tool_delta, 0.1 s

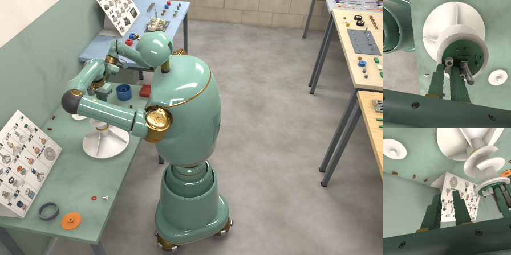R -468 982 1374, -46 76 -45, 70 0 -71, 20. L -433 1003 1234, 0 100 0, -93 0 36, 12. Base. Camera 1992, 0 69 73, 100 0 0

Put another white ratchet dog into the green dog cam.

L501499497500500500508 B500500500
